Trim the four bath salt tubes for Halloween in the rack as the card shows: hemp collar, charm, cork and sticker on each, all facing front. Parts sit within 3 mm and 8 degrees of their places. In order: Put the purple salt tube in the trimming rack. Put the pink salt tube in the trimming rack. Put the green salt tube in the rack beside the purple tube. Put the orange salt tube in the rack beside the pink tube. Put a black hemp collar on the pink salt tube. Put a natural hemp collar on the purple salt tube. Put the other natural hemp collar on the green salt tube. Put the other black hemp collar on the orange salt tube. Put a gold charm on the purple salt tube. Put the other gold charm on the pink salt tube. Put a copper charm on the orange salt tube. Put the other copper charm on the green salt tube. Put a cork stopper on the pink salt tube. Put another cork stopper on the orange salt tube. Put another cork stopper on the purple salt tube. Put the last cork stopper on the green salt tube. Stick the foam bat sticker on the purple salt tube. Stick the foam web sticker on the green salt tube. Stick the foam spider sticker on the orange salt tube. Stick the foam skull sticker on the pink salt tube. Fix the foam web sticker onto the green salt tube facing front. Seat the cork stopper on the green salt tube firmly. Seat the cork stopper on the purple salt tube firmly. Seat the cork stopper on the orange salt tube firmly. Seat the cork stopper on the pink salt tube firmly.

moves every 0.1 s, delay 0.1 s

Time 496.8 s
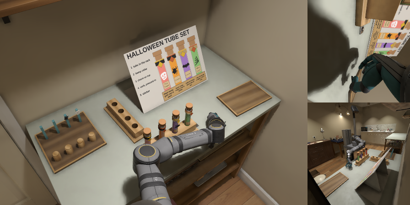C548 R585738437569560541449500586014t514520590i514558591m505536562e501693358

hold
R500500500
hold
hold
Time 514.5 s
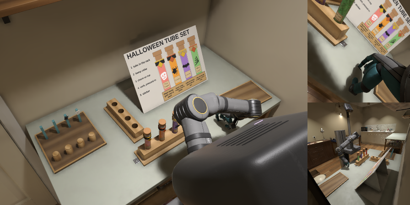C548 R586735429502600495448505585024t513517590i513571600m505537556e537655380

Rm500501499
R500499500m500501499
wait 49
Rm500500501
Rm500499503
hold
Rm500499503
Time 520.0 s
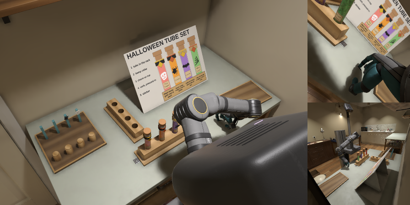C548 R586735429502600495448505585025t513517590i513571600m505537555e537655380

Rm500500502
hold
hold
Rm500500501
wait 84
Rt500499500i500502500m500500499
hold
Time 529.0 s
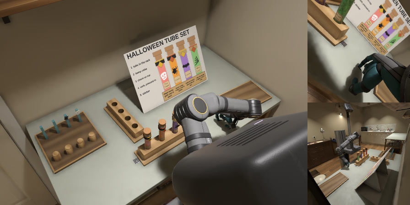C548 R586735429502600495448505585024t513517590i513571600m505537559e537655380

hold
Rm500500499
hold
hold
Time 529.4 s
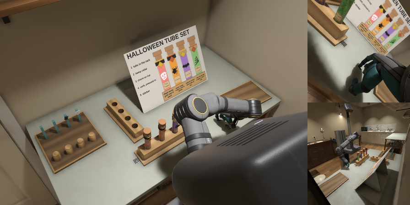C548 R586735429502600495448505585026t513516590i513572600m505537558e537655380

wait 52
R499499499497503499500
R498498499495506499500
R497497498491510499500
R497495497489513499500
R496495497487515499500e486504497
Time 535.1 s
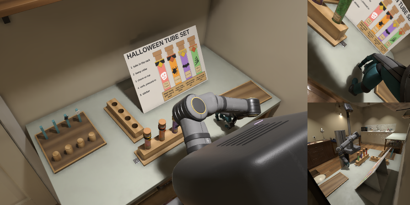C548 R586735429503600491452509587026t513516590i513572600m505537558e535655379

R496495497486517499500
R496496497485517499500
R497496496485518499500
R497496496485517498500
